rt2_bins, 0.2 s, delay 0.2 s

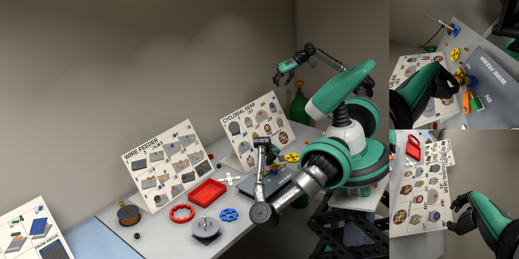R 485 -319 336, 32 -7 -95, 65 74 16, 32, tips 15 23 124, 24 70 125, 6 70 125, -10 40 66, -22 39 60. L 386 47 89, 34 -8 -94, 20 98 -1, 0, tips 12 -39 125, 20 -48 125, 7 -43 66, -9 -40 59, -21 -40 54. Base. Camera -353 1464 1169, 56 -68 -48, -81 -58 -12

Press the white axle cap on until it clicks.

0 128 128 128 128 128 128 169 128 128 128 128 128 128 128 128 128 128 128 128 128 128 128 128 128 134 128 128 128 246 127 144 130 125 110 131 128 128 132 128 129 132 128 128 130 128 128 128
